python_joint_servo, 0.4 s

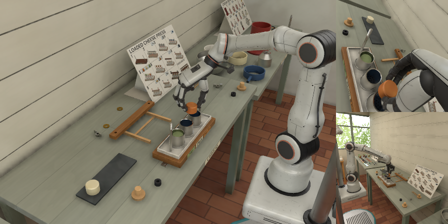R joints 32 -4 117 23 69 -108, 505 -113 982, 2 1 -100, 80 60 2, 41, tips 21 32 176, 34 95 178, 9 95 178, -14 61 80, -31 59 72. Torso joints 419. Camera 95 1032 1772, 34 -75 -56, -91 -41 0
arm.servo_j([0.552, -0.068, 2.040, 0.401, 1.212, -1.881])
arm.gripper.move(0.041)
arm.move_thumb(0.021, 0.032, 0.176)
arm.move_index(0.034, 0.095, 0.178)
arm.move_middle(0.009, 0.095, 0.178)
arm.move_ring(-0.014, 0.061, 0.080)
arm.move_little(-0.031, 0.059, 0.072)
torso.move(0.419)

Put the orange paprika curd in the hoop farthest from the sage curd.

arm.servo_j([0.597, -0.046, 2.031, 0.375, 1.247, -1.936])
arm.gripper.move(0.026)
arm.move_thumb(0.022, 0.045, 0.174)
arm.move_index(0.033, 0.089, 0.176)
arm.move_middle(0.009, 0.089, 0.176)
arm.move_ring(-0.015, 0.061, 0.080)
arm.move_little(-0.030, 0.059, 0.073)
